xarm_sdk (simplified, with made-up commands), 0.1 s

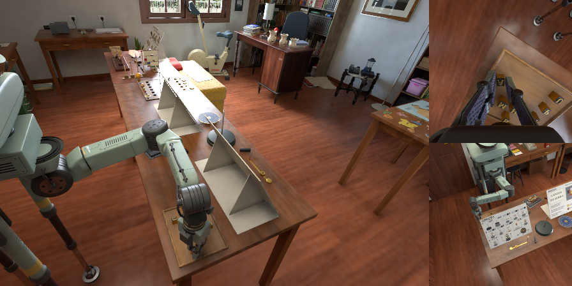R 594 -335 38, 0 0 -100, -50 87 0, 20. Base. Camera 457 -680 746, 37 71 -60, 90 -42 6
arm.set_servo_cartesian([593.6, -335.2, 38.2, -180.0, -0.2, -150.0])
arm.set_gripper_position(138)
base.move(0.0, 0.0, 0.0)

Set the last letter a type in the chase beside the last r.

arm.set_servo_cartesian([593.6, -335.2, 38.3, -180.0, -0.1, -149.9])
arm.set_gripper_position(75)
base.move(0.0, -0.2, 0.0)
